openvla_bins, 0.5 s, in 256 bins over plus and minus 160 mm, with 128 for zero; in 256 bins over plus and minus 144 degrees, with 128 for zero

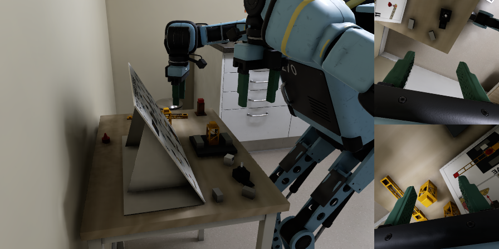R -29 -92 1016, -1 92 40, -24 39 -89, 66. L 157 -58 647, 0 92 39, 91 -16 38, 66. Base. Camera 456, 1 -92 -40

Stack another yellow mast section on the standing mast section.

95 113 157 128 160 142 153 128 128 128 128 128 128 154 128 128 128
